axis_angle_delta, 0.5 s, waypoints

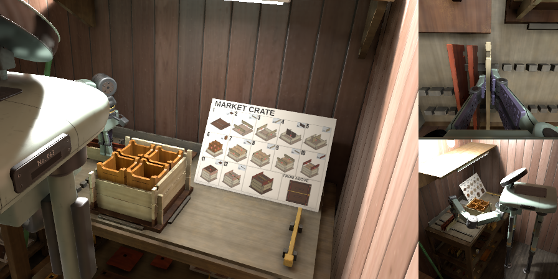R 710 86 69, 0 0 -100, -99 15 0, 8. Base. Camera -379 -470 663, 90 15 -41, 19 -98 6

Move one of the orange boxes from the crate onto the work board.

position: 0.0 0.0 0.1; rotation: 0.77 -0.02 0.64 0.1; gripper: 1.8
base: 0.0 0.0 0.0
